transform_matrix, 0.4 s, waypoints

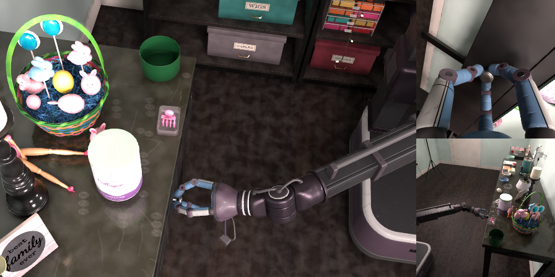R 456 -809 37, 0 -96 -28, 0 -28 96, 13, tips 0 -13 145, 12 7 145, -13 9 145. Camera 1041 -712 1286, -53 -4 -85, -14 99 4
matrix: 1.000 -0.002 -0.004 0.456 -0.005 -0.279 -0.960 -0.809 0.000 0.960 -0.279 0.037; gripper: 0.013; thumb: 0.000 -0.013 0.145; index: 0.012 0.007 0.145; middle: -0.013 0.009 0.145

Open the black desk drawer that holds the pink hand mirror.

matrix: 1.000 -0.001 0.000 0.457 -0.001 -0.272 -0.962 -0.709 0.001 0.962 -0.272 0.037; gripper: 0.000; thumb: 0.000 0.007 0.133; index: -0.012 -0.007 0.127; middle: 0.011 -0.007 0.127
